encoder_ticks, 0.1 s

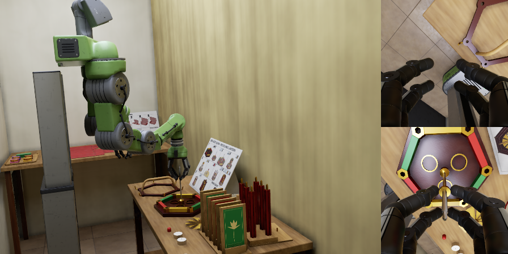R joints -47 5 55 43 134 128 -153, 411 155 162, 0 0 -100, 90 -44 0, 14, tips 18 -14 147, 18 16 147, -18 10 147, -18 -10 147. L joints 70 -17 79 45 128 137 -167, 223 592 200, -1 0 -100, 71 -71 0, 30, tips 18 23 147, 18 -23 147, -18 -23 147, -18 23 147. Torso joints 759. Base. Camera -53 -1528 642, 30 94 -14, 95 -31 -6
1515,2101,2675,2533,3571,3509,306,14,18,-14,147,18,16,147,-18,10,147,-18,-10,147,2846,1856,2948,2560,3505,3607,147,30,18,23,147,18,-23,147,-18,-23,147,-18,23,147,759,0,0,2048

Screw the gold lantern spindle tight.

1515,2101,2675,2533,3571,3509,306,12,18,-13,147,18,15,147,-18,5,147,-18,-5,147,2846,1856,2948,2560,3505,3607,147,30,18,23,147,18,-23,146,-18,-23,146,-18,23,146,759,0,0,2048
